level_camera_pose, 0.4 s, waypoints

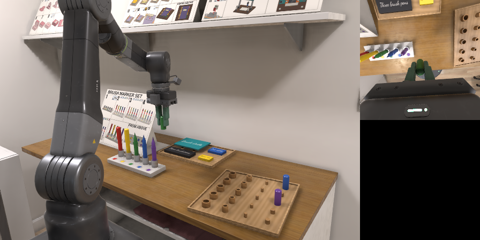R -76 305 1068, 1 100 -1, 78 -1 -62, 20. Base. Camera 529, -1 27 96, 100 4 0
R481576517501600499578499438020 B500500500

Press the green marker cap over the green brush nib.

R451580543500600500578500438000
